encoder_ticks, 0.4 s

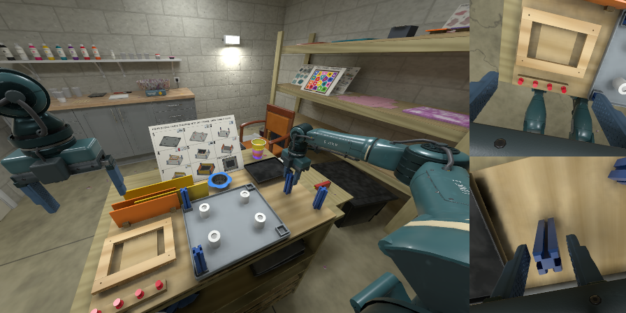R joints 82 66 -89 80 -92 84 103, 487 -450 97, 0 0 -100, -100 -3 0, 44. L joints 110 40 -93 100 -73 97 -119, 447 160 282, 0 0 -100, 0 -100 0, 110. Torso joints 406. Base. Head -23 33. Camera 111 -35 535, 77 -33 -54, -39 -92 0
2977,2795,1040,2955,999,2999,3216,44,3305,2498,987,3185,1221,3150,694,110,406,0,0,2048,1787,2422

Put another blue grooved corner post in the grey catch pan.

2976,2795,1040,2955,999,2998,3215,10,3305,2498,987,3185,1221,3150,694,110,406,0,0,2048,1787,2422
